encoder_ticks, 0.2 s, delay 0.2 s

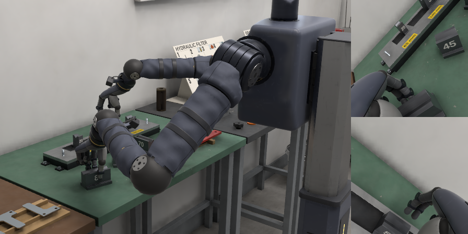R joints 67 10 -71 58 33 -65 53, 718 -48 97, 2 0 -100, 100 -4 2, 49, tips 15 14 124, 24 78 125, 6 79 125, -10 40 62, -21 39 55. L joints 17 46 -28 109 40 -62 15, 515 252 38, 0 -1 -100, -94 34 0, 27, tips 15 -25 125, 24 -66 126, 6 -67 126, -10 -40 66, -21 -39 59. Torso joints 774. Base. Camera -490 1329 689, 53 -79 -31, -83 -56 1
2808,2159,1246,2705,2426,1311,2651,49,15,14,124,24,78,125,6,79,125,-10,40,62,-21,39,55,2236,2575,1727,3283,2504,1346,2217,27,15,-25,125,24,-66,126,6,-67,126,-10,-40,66,-21,-39,59,774,0,0,2048

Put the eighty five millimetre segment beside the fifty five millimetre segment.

2777,2273,1259,2880,2433,1266,2657,49,15,15,124,24,79,126,6,79,125,-10,40,64,-21,39,59,2235,2577,1728,3283,2504,1347,2217,9,19,-60,111,21,-47,119,5,-48,118,-10,-40,60,-20,-40,55,774,0,0,2048
